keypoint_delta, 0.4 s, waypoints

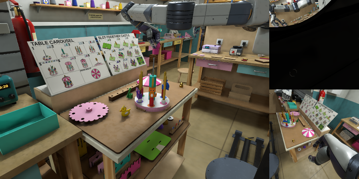R 527 109 1395, 0 92 -38, -100 -1 -2, 21, tips 15 22 124, 15 72 125, 6 43 74, -10 41 66, -21 39 59. L 111 128 883, 19 93 -32, -89 2 -46, 0, tips 15 -41 124, 16 -55 125, 6 -45 62, -10 -43 56, -22 -42 51. Base. Camera 471, 0 39 92, 100 0 0

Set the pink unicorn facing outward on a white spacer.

R500501501496499498505498499t500500500i500500500m500500500r500500500l500500500 L574542479448499496462499475t503487495i502513495m500500500r500500500l501501501 B500501500
